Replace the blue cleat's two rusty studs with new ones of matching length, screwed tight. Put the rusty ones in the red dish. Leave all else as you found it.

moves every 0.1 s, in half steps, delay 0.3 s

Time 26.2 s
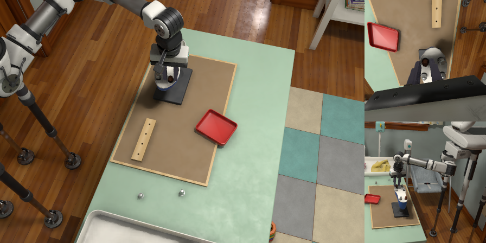C559 R493719421500600500402500519023e420669473

R499500502500620500500
R499500502500620500500
R500500500500620500500e502508501
R500500500500620500500e498494499
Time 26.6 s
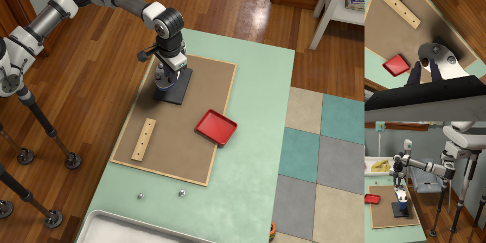C559 R493719421499600500448500585023e422675474

R500500500500620500500
R500500500500620500500
R501500498500620500500e500498500
R501500498500620500500
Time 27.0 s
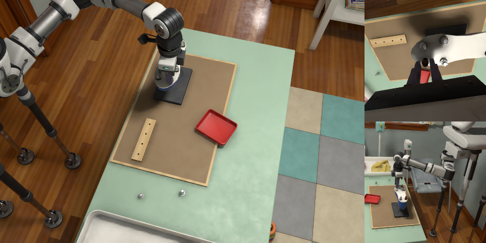C559 R493719421500600500528500596023e422677475

R500500500500620500500
R500502500500620500500e502508501
R502500501500620500500e497486498
R499498502500620500500
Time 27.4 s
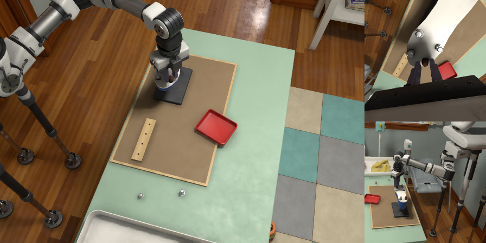C559 R493719421500600501590500544023e422677475

R500498500500620500500
R500502500500620500500e500500500
R500500500500620500500e496488500
R499498502500618500500
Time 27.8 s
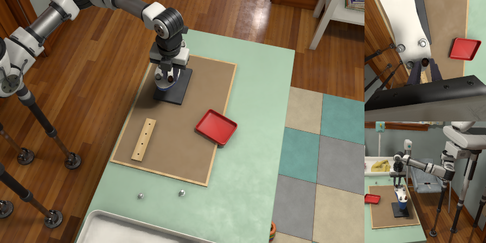C559 R493719421501600500593500463023e422677475

R500500500500618500500
R500502500500618500500
R500500500500610500500
R500498500500596500477
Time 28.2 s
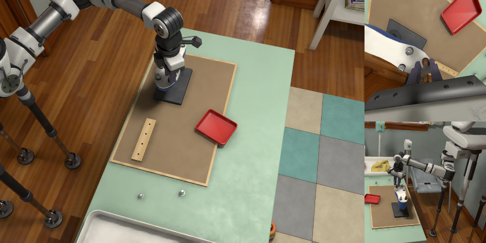C559 R493719421501600500536499407023e422677475

R501500498500562500500
R500500500502528501500
hold
hold
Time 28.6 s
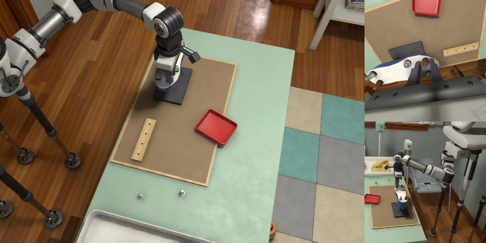C559 R494719421500600499465499406021e423682475

hold
hold
R500500500500474500500
R500500500500444500500e491470499
R499500502500412500500e485450498
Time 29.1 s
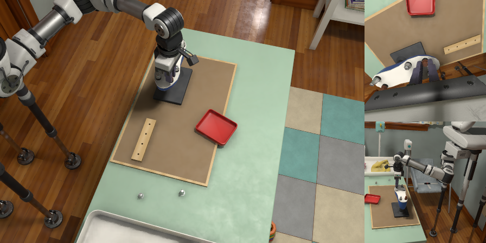C559 R494719421500600499460499409015e424682475

R499500502500392500500
R499500502502382501500
R497500501502380501500
R497500501502380501500e495482497
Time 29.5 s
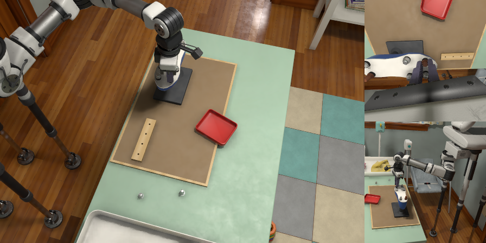C559 R494719421500600499502499400015e422677475

R498500499500380500500
R498500499500380500500
R500502500500380500500
R500502500499380502500
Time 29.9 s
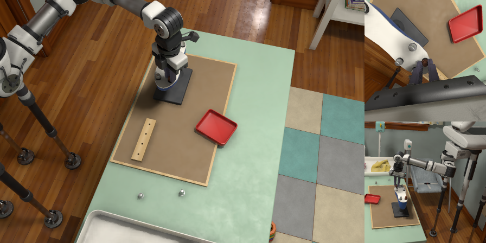C559 R493719421501600500575499434015e421672474

R500500500499380502500e499486495
R500500500500380500500e504506500
R501500498500380500500
R501500498500380500500e502506501
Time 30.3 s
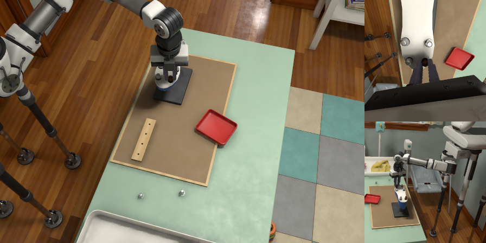C559 R493719421500600500599500512015e419667473

R501500498500380500500e502508501
R500500500500380500500
R500500500498380499500e502504501
R501500498498380499500
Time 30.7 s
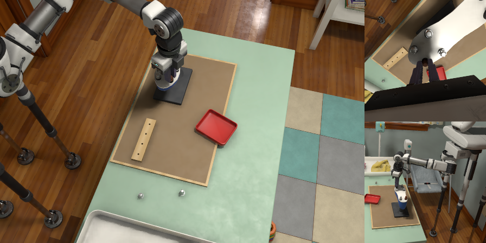C559 R493719421500600501558499581015e419667473

R501498498500380500500e500498500
R501496498500380500500e503502499
R502496501500384500500
R502494501498400499500e497492498
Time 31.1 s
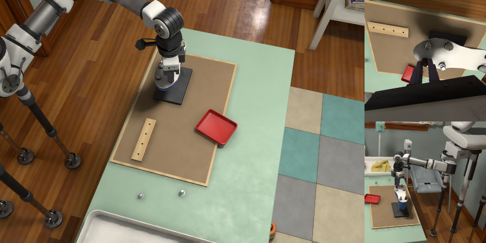C559 R493719421499600500479500598015e419667473

R502494501501422498500e501508503
R500496500501454498500
hold
hold
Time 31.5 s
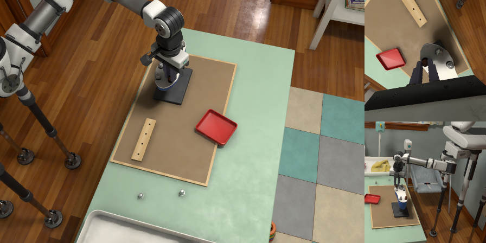C559 R493718421499600500418500557015e419666472

hold
R501480498
R506462494500498500500
R523452481500496500500
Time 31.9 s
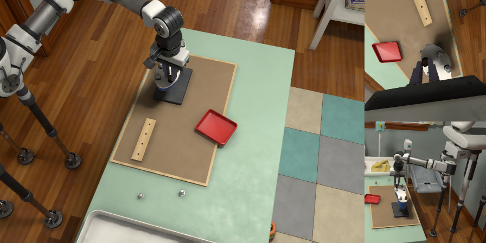C559 R493718421500600500411500546015e420668473

R544466468500492500500
R564506454500490500500
R571550446500488500500
R574576446500488500500
